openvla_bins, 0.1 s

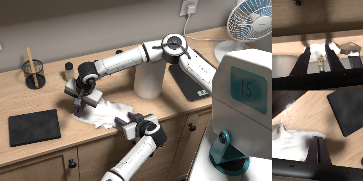R -227 88 1358, -26 57 78, -89 -45 4, 4. L -48 109 1358, -44 -15 89, -87 32 -37, 45. Camera 1962, 9 -65 -76

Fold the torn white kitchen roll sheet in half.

126 128 127 127 126 124 14 129 127 129 128 128 128 91
